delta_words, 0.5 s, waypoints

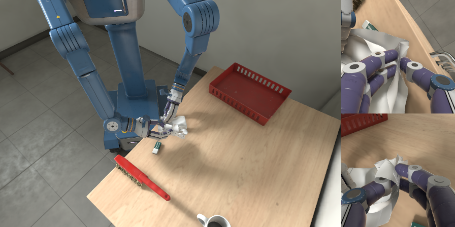R -24 720 452, 92 38 4, 5 0 -100, 0, tips 0 -7 146, 12 4 147, -12 4 146. L -34 763 547, -36 64 -68, -36 57 74, 0, tips 0 9 147, 12 -8 148, -12 -5 148. Camera 799, -1 80 61, 100 2 0

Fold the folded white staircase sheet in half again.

R left 4 down 2 away 9 tipnear 17 ccw 9 tipright 1 open 1t500517491i500486494m500489494 L right 2 down 1 near 13 tipnear 1 ccw 6 tipright 2t500485493i500512495m500513494
